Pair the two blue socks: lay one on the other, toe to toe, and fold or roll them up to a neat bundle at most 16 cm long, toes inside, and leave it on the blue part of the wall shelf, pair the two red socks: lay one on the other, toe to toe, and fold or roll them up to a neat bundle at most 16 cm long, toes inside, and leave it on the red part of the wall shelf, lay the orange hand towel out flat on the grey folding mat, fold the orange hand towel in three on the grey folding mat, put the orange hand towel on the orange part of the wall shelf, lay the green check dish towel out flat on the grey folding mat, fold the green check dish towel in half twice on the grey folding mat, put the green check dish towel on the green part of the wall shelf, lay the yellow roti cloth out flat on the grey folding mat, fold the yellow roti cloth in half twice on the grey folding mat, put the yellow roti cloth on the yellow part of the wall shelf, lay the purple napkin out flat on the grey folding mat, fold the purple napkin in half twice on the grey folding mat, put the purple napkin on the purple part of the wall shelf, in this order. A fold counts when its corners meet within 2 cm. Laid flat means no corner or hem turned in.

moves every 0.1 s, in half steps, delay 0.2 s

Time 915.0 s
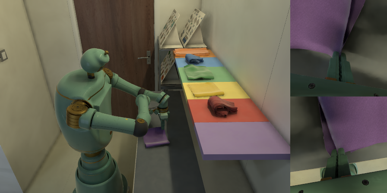C529 R492719536503599487510487401002e487661471 L522719541500599487488513598002e487688608

R500498500500500500500
hold
hold
R496500505503500500515
R495500511503500500521
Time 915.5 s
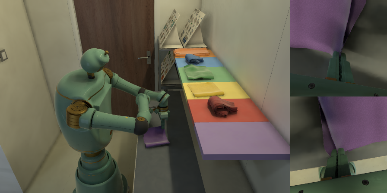C529 R492719536503599486510486402002e487660472 L522718541499599486488514598002e488688608

R498500511503500500500 L500500500
R499500513504500499512
R501500514506500501500
R499498513506500501511
R499500513504500499500
